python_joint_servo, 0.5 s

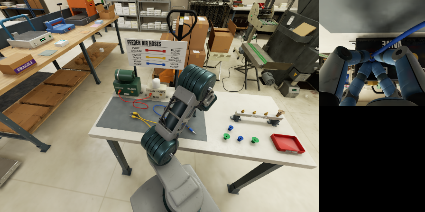R joints -6 80 30 122 -29 -14 -78, 513 -407 64, 63 -46 -63, 78 30 55, 10, tips 0 -18 158, 19 0 158, 0 11 155, -11 0 155. Torso joints 596. Base. Head -27 46. Camera 10 128 707, 62 -31 -72, -45 -89 0
arm.servo_j([-0.100, 1.393, 0.527, 2.121, -0.513, -0.248, -1.368])
arm.gripper.move(0.010)
arm.move_thumb(0.000, -0.018, 0.158)
arm.move_index(0.019, 0.000, 0.158)
arm.move_middle(0.000, 0.011, 0.155)
arm.move_ring(-0.011, 0.000, 0.155)
torso.move(0.596)
base.move(0.000, 0.000, 0.000)
head.move(-0.468, 0.806)

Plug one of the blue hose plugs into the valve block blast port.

arm.servo_j([-0.103, 1.416, 0.526, 2.143, -0.542, -0.269, -1.404])
arm.gripper.move(0.031)
arm.move_thumb(0.000, -0.026, 0.158)
arm.move_index(0.026, 0.000, 0.157)
arm.move_middle(0.000, 0.024, 0.157)
arm.move_ring(-0.024, 0.000, 0.157)
base.move(0.000, 0.000, -0.001)
